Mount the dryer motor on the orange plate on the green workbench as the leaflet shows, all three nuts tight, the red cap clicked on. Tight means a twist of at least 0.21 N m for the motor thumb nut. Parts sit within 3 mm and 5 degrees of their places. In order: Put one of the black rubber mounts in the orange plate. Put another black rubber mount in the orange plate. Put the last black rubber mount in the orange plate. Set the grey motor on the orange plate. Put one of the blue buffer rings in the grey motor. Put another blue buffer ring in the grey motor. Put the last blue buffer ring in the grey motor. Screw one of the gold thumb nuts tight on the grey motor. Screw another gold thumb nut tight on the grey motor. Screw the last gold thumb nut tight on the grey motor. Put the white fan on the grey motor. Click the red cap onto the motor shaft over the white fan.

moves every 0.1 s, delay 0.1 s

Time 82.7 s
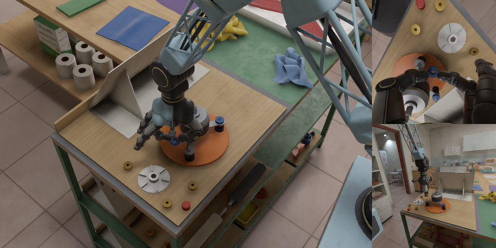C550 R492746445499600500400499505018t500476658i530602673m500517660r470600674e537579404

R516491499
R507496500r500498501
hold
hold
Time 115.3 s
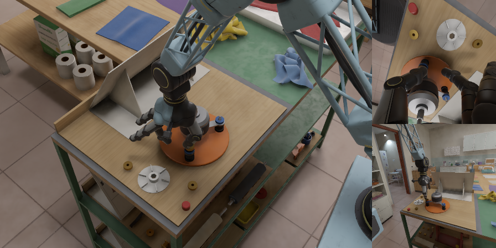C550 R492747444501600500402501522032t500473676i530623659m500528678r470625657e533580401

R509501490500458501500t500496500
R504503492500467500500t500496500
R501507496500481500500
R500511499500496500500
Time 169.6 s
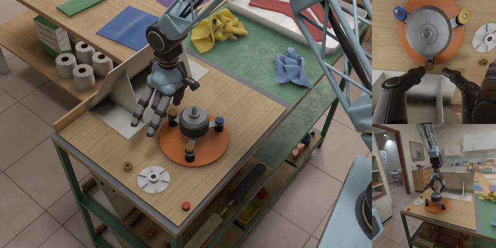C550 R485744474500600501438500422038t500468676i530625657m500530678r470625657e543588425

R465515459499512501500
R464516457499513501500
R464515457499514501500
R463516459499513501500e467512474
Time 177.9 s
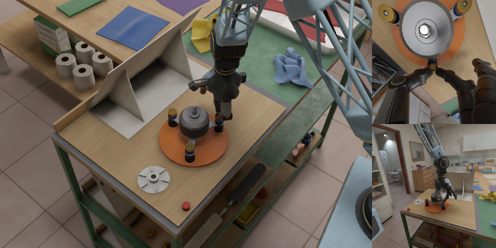C550 R524749473499600503478496598006t500484673i530601673m500514676r470602673e538582411

Rt500483504i500515489m500512502r500514490
R500501500t500490502i500509492m500505501
Rt500497500
Rt500501500
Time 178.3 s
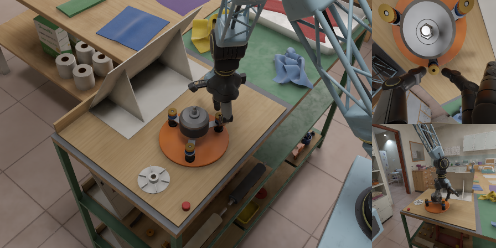C550 R524749473499600503478497598037t500468676i530623659m500529678r470624657e538582411

Ri500505496m500499500
Ri500505496
hold
Ri500501499
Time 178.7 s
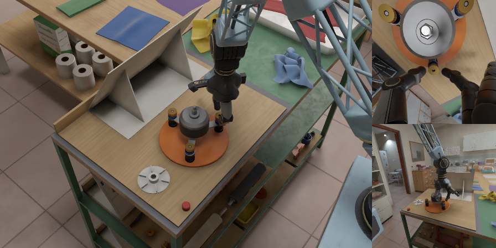C550 R524749473499600503478497598036t500469676i530624658m500529678r470625657e538582411

hold
hold
R489504497498500499500
R481508492497500499500
R487506479
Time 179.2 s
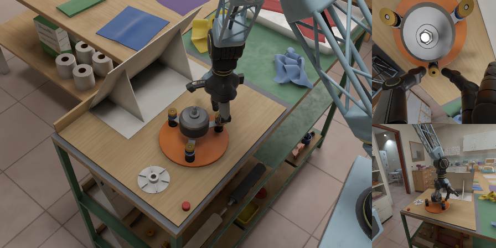C550 R521750472500600501478499598036t500469676i530624658m500528678r470625657e537583411

R500500470499500500500
R507498485
R506499509
R510502519
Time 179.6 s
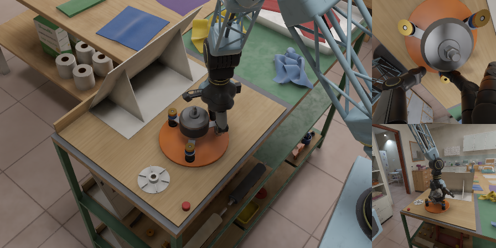C550 R520751464500600500478500598034t500469676i530624658m500527678r470625657e535582407

R517501516m500504501
R523500507m500501500
R522500499m500496499
R517500490m500493498
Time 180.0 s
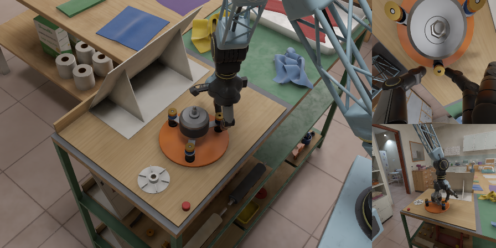C550 R526751470500600500478500598043t500469676i530624658m500535679r470625657e538583412

R513500487m500491498
R506500504m500489498
R498500526m500488498
R493500542m500492498
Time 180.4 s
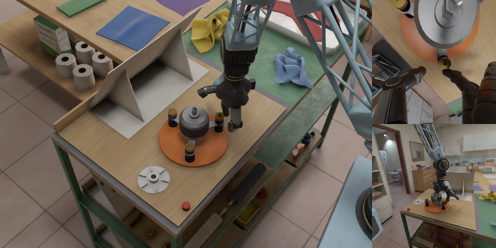C550 R531751470500600500478500598036t500469676i530624658m500528678r470625657e541581413

R492501540m500500499
R494501516m500503501
R494501491m500504501
R488500481
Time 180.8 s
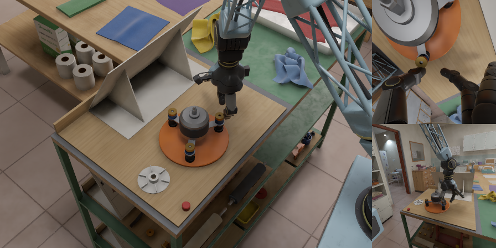C550 R528752481501600499478501598034t500469676i530624658m500527677r470625657e539586418

R481500483
R476499492t500502499
R477499502
R481500512t500506498e487509497
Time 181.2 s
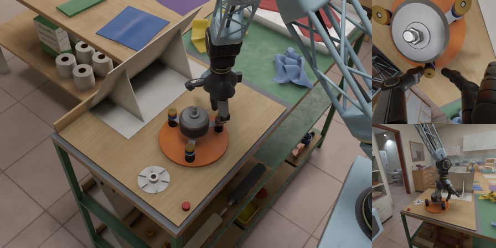C550 R521752475500600500478500598039t500465677i530624658m500528678r470625657e536585414

R486501514t500507498e490509501
R497501495t500508498
R508501471t500505499
R511501457t500500501
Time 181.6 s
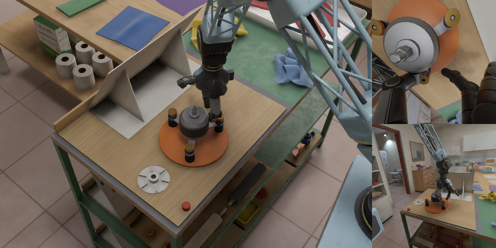C550 R517752476500600499478501598033t500472675i530624658m500528678r470625657e533588413

R509500461t500498501
R507500486t500498501
R506499510
R510500518t500499500
